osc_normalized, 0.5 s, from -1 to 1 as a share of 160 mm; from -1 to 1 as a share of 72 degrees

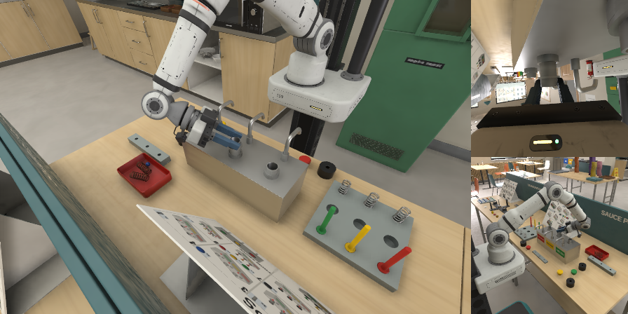R 554 33 177, -45 78 -44, -87 -50 0, 31. Base. Camera 903 322 556, -55 -46 -70, -63 78 -2

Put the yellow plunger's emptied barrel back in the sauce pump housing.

[-0.004, 0.000, -0.127, 0.000, 0.000, 0.000, 1.00, 0.000, 0.000, 0.000]
